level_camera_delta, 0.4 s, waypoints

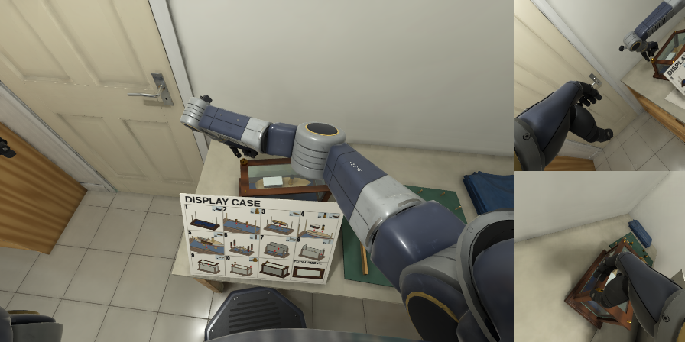R -38 593 461, 0 100 0, 97 0 26, 25, tips 15 27 124, 24 67 126, 6 67 125, -10 40 66, -21 39 60. L -456 318 208, 8 98 19, -36 21 -91, 66, tips 15 -6 125, 21 -87 125, 4 -87 125, -12 -88 122, -27 -89 109. Base. Head -9 56. Camera 1577, 0 83 55, 100 0 0

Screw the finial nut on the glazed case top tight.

R496487492500476500499t500500500i500500500m500499500r500500500l499500500 L500500500501500500500t500500500i500500500m500499500r500500500l500499500 B499500500 E501499
